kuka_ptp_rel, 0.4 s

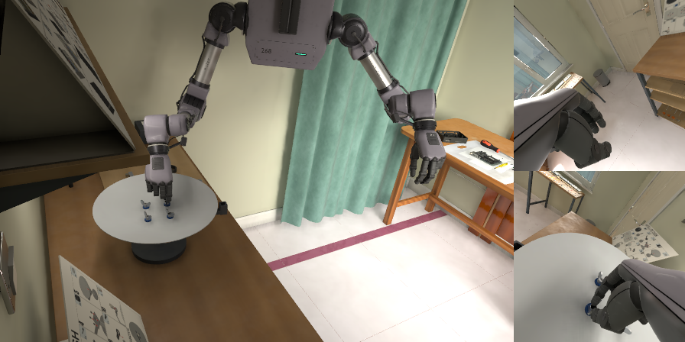R joints 4 17 103 27 -71 -13, 495 -328 160, -1 1 -100, 96 30 -1, 0, tips 13 36 124, 21 53 124, 5 44 67, -11 40 59, -27 38 54. L joints -1 43 124 27 -82 33, 461 419 307, 0 0 -100, -98 -20 0, 23, tips 15 -28 124, 22 -66 125, 5 -65 125, -11 -40 66, -27 -38 60. Torso joints 630. Base. Camera 1473 -63 857, -87 1 -50, -5 99 9

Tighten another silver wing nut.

R: PTP_REL {A1 -0.15, A2 -11.95, A3 -1.76, A4 -33.25, A5 -0.85, A6 33.86}
R: GRIP(0.2)
R: SET_thumb({thumb_x -0.6, thumb_y -3.6, thumb_z 1.9})
R: SET_index({index_x -0.1, index_y 3.7, index_z 1.0})
R: SET_middle({middle_x 0.0, middle_y 0.0, middle_z 1.5})
R: SET_ring({ring_x -0.2, ring_y 0.0, ring_z 2.1})
L: PTP_REL {A1 0.01, A2 -0.21, A3 0.05, A4 -0.12, A5 -0.10, A6 -0.07}
